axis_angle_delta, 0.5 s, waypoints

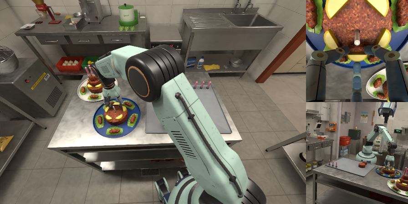R 532 246 930, 0 0 -100, 75 66 0, 36, tips 0 -26 146, 22 12 147, -23 14 147. Base. Head -20 52. Camera 45 185 1497, 59 -21 -78, -34 -94 0

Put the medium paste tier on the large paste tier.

position: 0.0 0.0 2.6; gripper: 3.6; thumb: 0.0 0.0 0.0; index: 0.1 0.1 0.0; middle: 0.0 0.0 0.0
base: 0.0 0.0 0.0
head: -0.2 0.0
